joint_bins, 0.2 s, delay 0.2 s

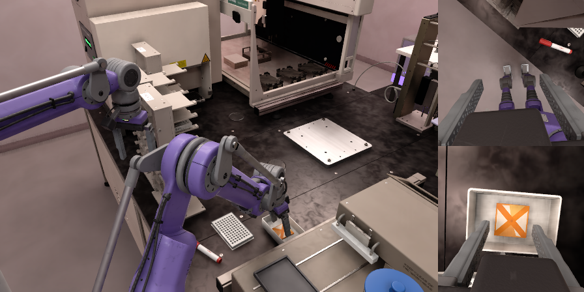R joints 17 36 135 -6 73 30, 529 -371 39, 18 -18 -97, -71 -70 0, 60. L joints -21 3 89 -1 86 21, 414 22 330, 0 0 -100, 0 -100 0, 80. Torso joints 332. Camera -244 -407 875, 79 24 -57, 27 -96 -3

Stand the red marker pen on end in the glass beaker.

126 122 129 136 137 153 191 128 128 128 128 128 128 255 128
